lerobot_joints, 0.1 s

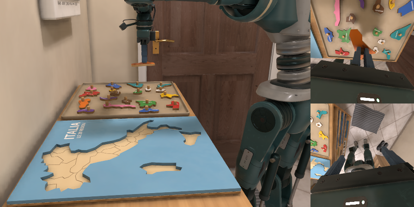R joints 96 34 -61 118 -69 115 -90, 331 -120 385, 0 0 -100, 0 -100 0, 110. L joints 92 64 -100 104 -91 82 -90, 444 323 174, 0 0 -100, 77 -64 0, 10. Torso joints 498. Base. Camera -531 973 375, 77 -55 -32, -59 -81 0
{"right_j1.pos": 95.8, "right_j2.pos": 34.2, "right_j3.pos": -61.2, "right_j4.pos": 118.4, "right_j5.pos": -68.9, "right_j6.pos": 115.2, "right_j7.pos": -89.7, "right_grip.pos": 100, "left_j1.pos": 92.3, "left_j2.pos": 64.0, "left_j3.pos": -100.3, "left_j4.pos": 104.1, "left_j5.pos": -91.1, "left_j6.pos": 81.6, "left_j7.pos": -89.6, "left_grip.pos": 10, "t1.pos": 497.5, "forward.pos": 0.0, "left.pos": 0.0, "turn_left.pos": 0.0}

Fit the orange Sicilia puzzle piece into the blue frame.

{"right_j1.pos": 95.9, "right_j2.pos": 34.1, "right_j3.pos": -61.2, "right_j4.pos": 118.4, "right_j5.pos": -68.8, "right_j6.pos": 115.2, "right_j7.pos": -89.6, "right_grip.pos": 100, "left_j1.pos": 92.3, "left_j2.pos": 66.4, "left_j3.pos": -100.3, "left_j4.pos": 106.3, "left_j5.pos": -91.5, "left_j6.pos": 81.7, "left_j7.pos": -88.5, "left_grip.pos": 0, "t1.pos": 497.6, "forward.pos": 0.1, "left.pos": 0.0, "turn_left.pos": 0.0}
